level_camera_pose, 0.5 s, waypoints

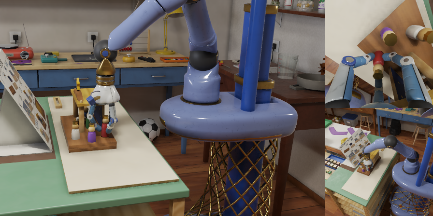R -169 458 1259, 0 100 0, -62 0 78, 20, tips 0 -19 145, 15 9 144, -15 8 145. Base. Camera 521, 1 29 96, 100 -4 0
R458615565500600500438500578020t500500500i500500500m500500500 B500500500

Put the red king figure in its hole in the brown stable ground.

R458618565500600500438500578005t500512494i487490492m516490491
